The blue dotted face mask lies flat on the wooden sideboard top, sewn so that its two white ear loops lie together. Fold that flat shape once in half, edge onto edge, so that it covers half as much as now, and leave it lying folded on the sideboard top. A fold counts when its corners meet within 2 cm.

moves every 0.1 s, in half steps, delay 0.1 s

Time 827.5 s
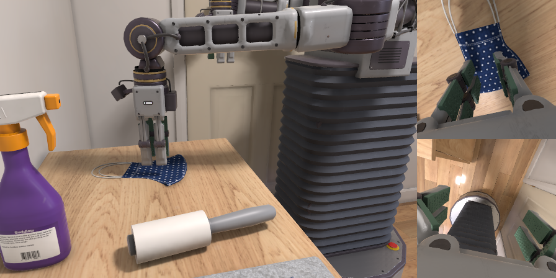C521 R509531501500600501478499597112e521483601 L472567403500600500499500600034e573501409

L503502503
L504506506500504500500
L504508506
L502508505499502502500
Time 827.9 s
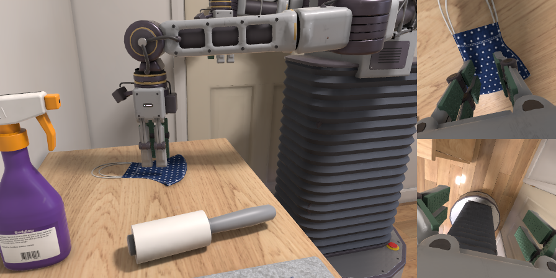C521 R509531501500600501478499597112e521483601 L472568403500600500501500600034e573502409

L503508503
L503506503
L504508502
L502508501
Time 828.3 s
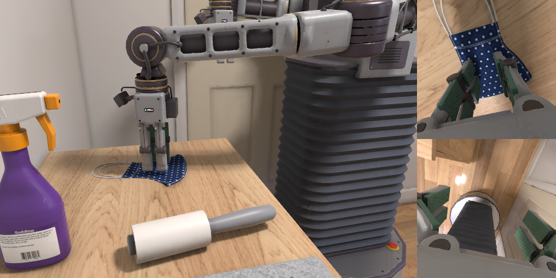C521 R509531501500600501478499597112e521483601 L472571403500600500502500600034e573503409

L503508503
L503508503
L503508503
L503496503
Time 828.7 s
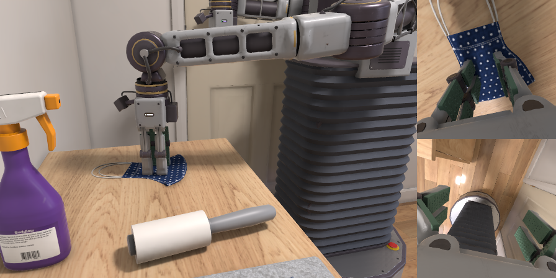C521 R509530501500600501478499597112e521483600 L472573404499600500502500600034e573504409

hold
L502496501
hold
hold
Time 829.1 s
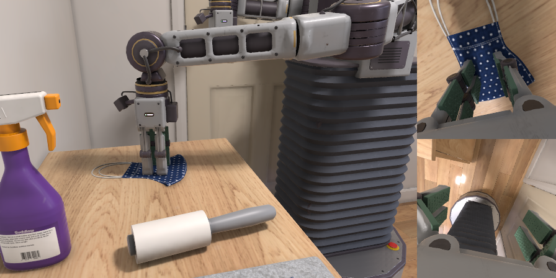C521 R509531501500600501478499597112e521483600 L472572403500600500502500600034e573504409

hold
L503500503
L503504503501500498490
L501504503501500498490
L501504503500500500490
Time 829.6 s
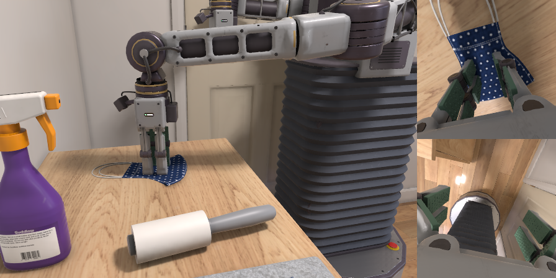C521 R510530501500600501478499597112e521483600 L472573403500600500501500600022e573504410

L500504504500500500494
L501502503500500500490
L500502504
L501502503500502500494
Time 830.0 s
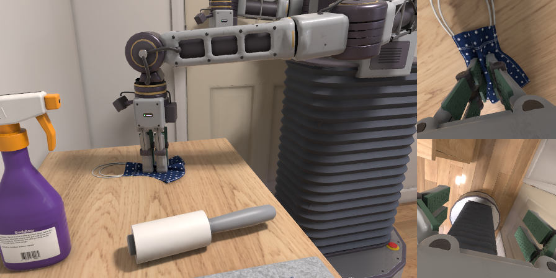C521 R509531501500600501478499597112e521483600 L471573403500600500501500600011e572504410

L499502502500502500494
L499500502
hold
L501500503
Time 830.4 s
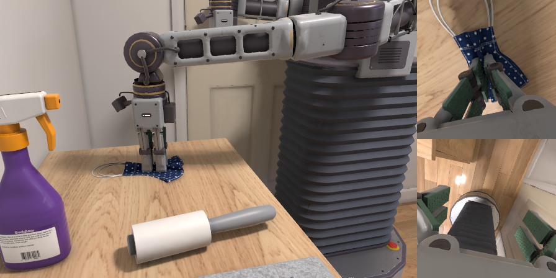C521 R509531501500600501478499597112e521483600 L471573403500600500502500600006e571504411

L501496503
L501488503
L501472503500500500490
L502456501498500499500
L502448501487500501500
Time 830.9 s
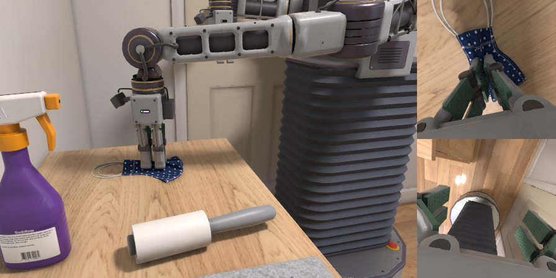C521 R509531501500600501478499597112e521483600 L470567403500600499502501600004e571502411

L502446501473500501500
L502452501465498500500
L501460498463498499500
L498468499465500500500
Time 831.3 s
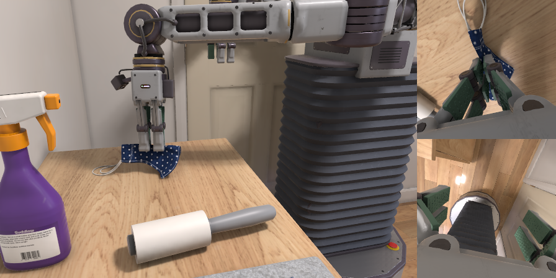C521 R509530501500600501478499597112e521483601 L470560403500598478501522598004e572498410

L497470497462500501500
L499476493462500501500e483482519
L499482493463500499500
L498486490463500499500
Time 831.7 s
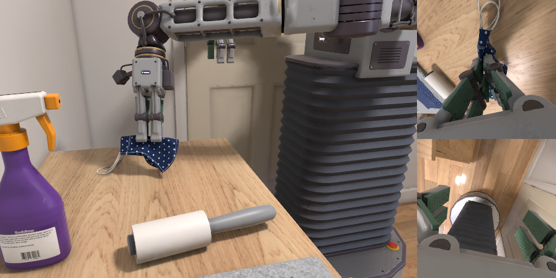C521 R509531501500600501478499597112e521483600 L469555401500587451502549587004e570494412

L497490492462500501500
L499494488462500501500
L498496490464500502500
L497500488464500502500
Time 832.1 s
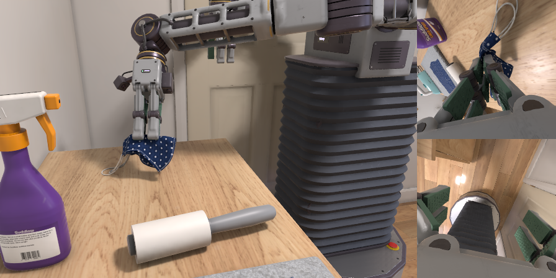C521 R509531501500600501478499597112e521483600 L468554398499571430501570571003e567494416

L499502488465500500500
L501500494477500498500
L501496498491500500500
hold
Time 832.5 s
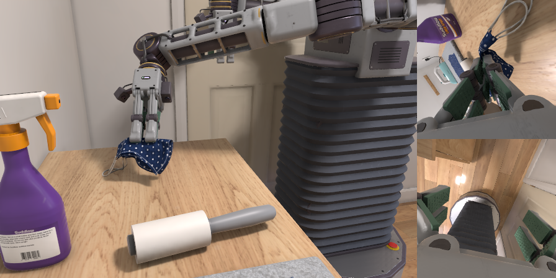C521 R509531501500600501478499597112e521483600 L468555397499562421501579562002e564496419

hold
hold
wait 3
L503504512
L506512522
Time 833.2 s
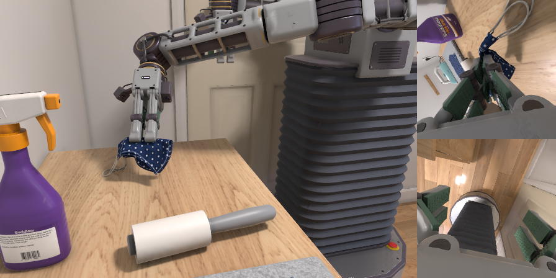C521 R509531501500600501478499597112e521483600 L468555397499562421501579562002e564496419

L508520536
L511524544e489510519
L510526551
L510522551
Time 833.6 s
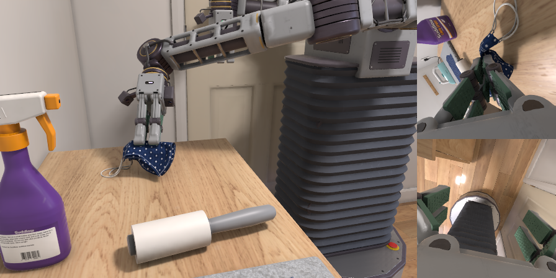C521 R509531501500600501478499597112e521483600 L469561405499562421501579562002e563498421

L513522550500500500500
L515522550
L515524550
L514524548
